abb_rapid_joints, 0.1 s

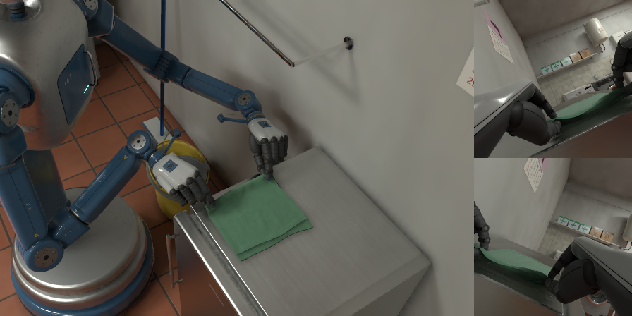R joints 7 16 -50 126 -62 -92 77, 611 -123 885, 67 -21 -72, 54 -53 65, 0, tips 22 58 174, 23 80 177, 10 64 89, -15 61 80, -31 59 73. L joints 23 30 -30 96 100 -33 -50, 763 36 880, 28 -70 -65, -49 48 -73, 0, tips 23 -58 174, 23 -81 177, 10 -64 89, -14 -61 79, -31 -60 72. Torso joints 364. Camera 846 -1044 2176, -11 65 -75, 98 22 4
T_ROB_R: MoveAbsJ [6.6,16.2,-49.8,126.3,-62.4,-92.5,77.4], vmax, fine, tool0;
T_ROB_R: g_MoveTo 0.0;
T_ROB_R: Set_thumb [22.4,58.2,174.3];
T_ROB_R: Set_index [22.8,80.1,177.1];
T_ROB_R: Set_middle [9.7,64.3,89.3];
T_ROB_R: Set_ring [-14.6,60.9,79.6];
T_ROB_R: Set_little [-31.0,59.1,72.5];
T_ROB_L: MoveAbsJ [23.4,29.6,-30.0,95.5,100.2,-33.1,-49.5], vmax, fine, tool0;
T_ROB_L: g_MoveTo 0.0;
T_ROB_L: Set_thumb [23.1,-58.1,174.3];
T_ROB_L: Set_index [22.8,-80.8,177.0];
T_ROB_L: Set_middle [9.5,-64.2,89.2];
T_ROB_L: Set_ring [-14.5,-61.3,79.4];
T_ROB_L: Set_little [-31.4,-59.8,72.0];
Set_torso [363.8];

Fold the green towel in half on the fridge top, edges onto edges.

T_ROB_R: Set_thumb [24.3,78.0,166.5];
T_ROB_R: Set_index [27.0,58.4,168.2];
T_ROB_R: Set_middle [9.6,64.0,90.1];
T_ROB_R: Set_ring [-14.9,61.1,78.9];
T_ROB_R: Set_little [-30.3,59.1,72.7];
T_ROB_L: Set_thumb [24.1,-78.1,166.3];
T_ROB_L: Set_index [26.4,-58.5,167.7];
T_ROB_L: Set_middle [9.5,-64.3,89.3];
T_ROB_L: Set_ring [-14.2,-61.2,79.8];
T_ROB_L: Set_little [-30.8,-59.8,71.8];
